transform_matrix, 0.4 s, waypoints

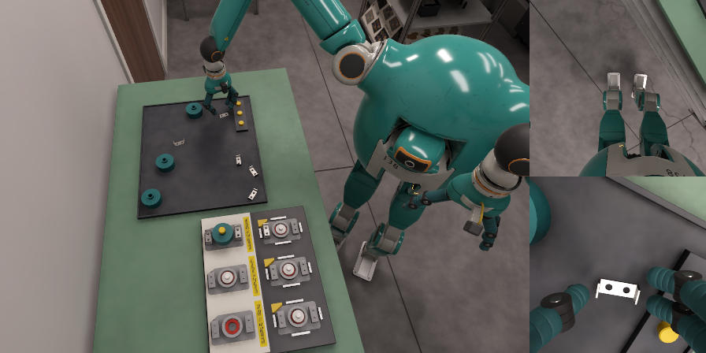R 127 -618 42, -1 1 -100, -91 41 1, 42, tips 0 -30 146, 12 29 147, -12 29 147. L 363 85 307, 0 0 -100, 0 -100 0, 126, tips 0 75 145, 12 -74 147, -12 -74 147. Base. Camera 779 -90 916, -47 -26 -85, -49 87 1
right matrix: -0.406 -0.914 -0.007 0.127 -0.914 0.406 0.006 -0.618 -0.002 0.009 -1.000 0.042; gripper: 0.042; thumb: 0.000 -0.030 0.146; index: 0.012 0.029 0.147; middle: -0.012 0.029 0.147
left matrix: 1.000 -0.001 0.001 0.363 -0.001 -1.000 0.002 0.085 0.001 -0.002 -1.000 0.307; gripper: 0.126; thumb: 0.000 0.075 0.145; index: 0.012 -0.074 0.147; middle: -0.012 -0.074 0.147
base: 0.000 0.000 0.000

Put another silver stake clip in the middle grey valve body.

right matrix: -0.406 -0.914 -0.006 0.128 -0.914 0.406 0.003 -0.619 0.000 0.007 -1.000 0.031; gripper: 0.041; middle: -0.012 0.028 0.147
